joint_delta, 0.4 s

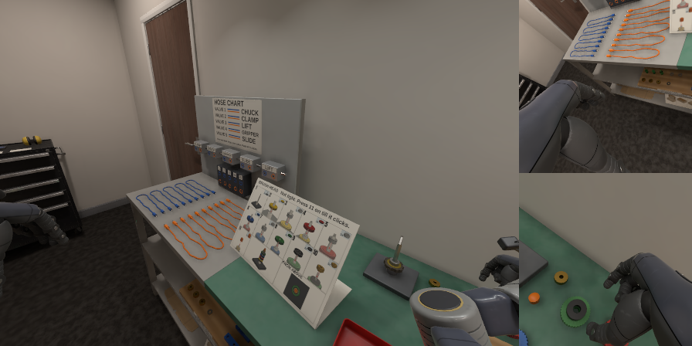R joints 33 74 63 57 -26 -84 -38, 484 -657 106, 16 20 -97, 79 -62 0, 35, tips 15 12 124, 15 80 126, 7 43 74, -10 40 66, -22 39 60. L joints 64 88 -32 100 76 -115 24, 429 341 332, 0 0 -100, -100 0 0, 96, tips 15 12 123, 21 -106 124, 4 -106 125, -13 -107 122, -28 -104 102. Torso joints 545. Base. Camera 126 -9 595, 93 -9 -37, -9 -100 0

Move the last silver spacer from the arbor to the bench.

R387524459546461485604495t500503500i500500500m500500501r500500501l501500500 L500501501499501499500500 B500500500
